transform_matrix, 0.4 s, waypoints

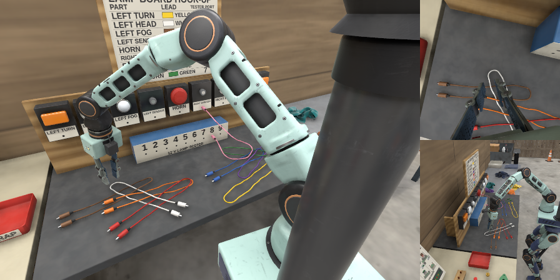R 490 414 78, 15 10 -98, 60 -80 1, 28. Base. Camera -158 268 558, 81 -28 -52, -33 -94 -1
matrix: 0.785 0.603 0.147 0.490 0.594 -0.798 0.102 0.414 0.179 0.007 -0.984 0.078; gripper: 0.028
base: 0.000 0.000 0.000

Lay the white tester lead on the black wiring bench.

matrix: 0.784 0.602 0.153 0.490 0.592 -0.798 0.112 0.419 0.189 0.003 -0.982 0.074
